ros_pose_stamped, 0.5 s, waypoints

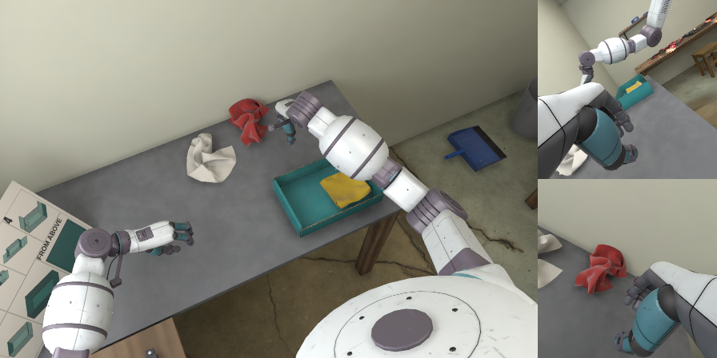R 863 -327 848, -3 -1 -100, 97 -25 -3, 52, tips 21 22 153, 30 94 155, 6 94 155. L 690 144 833, -2 -41 -91, 5 91 -42, 25, tips 21 -36 153, 30 -80 155, 6 -80 155. Base. Camera 112 144 2007, 46 -24 -85, -51 -86 -4
right_pose: {position: {x: 0.8629, y: -0.3267, z: 0.8477}, orientation: {x: -0.792, y: -0.611, z: 0.014, w: 0.005}}
right_gripper: {position: 0.0518}
right_thumb: {thumb_x: 0.0209, thumb_y: 0.0218, thumb_z: 0.1531}
right_index: {index_x: 0.0299, index_y: 0.0939, index_z: 0.1546}
right_middle: {middle_x: 0.0057, middle_y: 0.0940, middle_z: 0.1545}
left_pose: {position: {x: 0.6896, y: 0.1443, z: 0.8327}, orientation: {x: -0.029, y: -0.977, z: 0.212, w: 0.005}}
left_gripper: {position: 0.0245}
left_thumb: {thumb_x: 0.0209, thumb_y: -0.0355, thumb_z: 0.1534}
left_index: {index_x: 0.0299, index_y: -0.0804, index_z: 0.1548}
left_middle: {middle_x: 0.0059, middle_y: -0.0804, middle_z: 0.1546}
base: {forward: 0.0000, left: 0.0000, turn_left: 0.000}

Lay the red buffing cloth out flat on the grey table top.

right_pose: {position: {x: 0.9372, y: -0.3081, z: 0.8085}, orientation: {x: -0.812, y: -0.583, z: 0.026, w: 0.004}}
right_gripper: {position: 0.0520}
right_thumb: {thumb_x: 0.0210, thumb_y: 0.0215, thumb_z: 0.1532}
right_index: {index_x: 0.0299, index_y: 0.0934, index_z: 0.1546}
right_middle: {middle_x: 0.0058, middle_y: 0.0941, middle_z: 0.1545}
left_pose: {position: {x: 0.6895, y: 0.1444, z: 0.8327}, orientation: {x: -0.029, y: -0.977, z: 0.213, w: 0.005}}
left_gripper: {position: 0.0244}
left_thumb: {thumb_x: 0.0211, thumb_y: -0.0354, thumb_z: 0.1534}
left_index: {index_x: 0.0298, index_y: -0.0799, index_z: 0.1547}
left_middle: {middle_x: 0.0059, middle_y: -0.0799, middle_z: 0.1545}
base: {forward: -0.0001, left: 0.0000, turn_left: 0.000}
